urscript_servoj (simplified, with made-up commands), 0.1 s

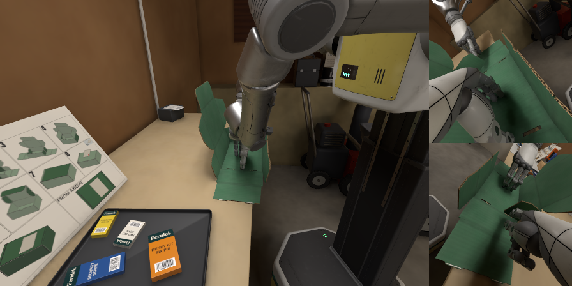R joints -19 86 -19 111 -72 35 116, 345 -413 870, -4 -6 -100, 52 85 -7, 0, tips 31 105 101, 27 153 107, 6 37 82, -11 34 77. L joints 94 21 -127 104 16 1 61, 431 -122 868, 1 -1 -100, 28 96 -1, 67, tips 12 -9 134, 25 -92 135, 7 -92 135, -11 -93 132. Torso joints 787. Camera 636 527 1263, -14 -89 -43, -98 17 -4
right: servoj([-0.3362, 1.5091, -0.3319, 1.9305, -1.2520, 0.6090, 2.0208])
right: rq_move(255)
right: set_thumb([0.031, 0.105, 0.101])
right: set_index([0.027, 0.153, 0.107])
right: set_middle([0.006, 0.037, 0.082])
right: set_ring([-0.011, 0.034, 0.077])
left: servoj([1.6380, 0.3638, -2.2085, 1.8138, 0.2833, 0.0134, 1.0663])
left: rq_move(89)
left: set_thumb([0.012, -0.009, 0.134])
left: set_index([0.025, -0.092, 0.135])
left: set_middle([0.007, -0.092, 0.135])
left: set_ring([-0.011, -0.093, 0.132])
set_torso([0.787])

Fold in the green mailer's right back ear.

right: servoj([-0.3162, 1.5226, -0.3624, 1.9667, -1.3039, 0.5681, 2.1148])
right: set_index([0.028, 0.150, 0.110])
left: servoj([1.6278, 0.3537, -2.2166, 1.7981, 0.2871, 0.0147, 1.0656])
left: rq_move(96)
left: set_thumb([0.013, -0.013, 0.134])
left: set_middle([0.006, -0.095, 0.137])
left: set_ring([-0.011, -0.094, 0.132])
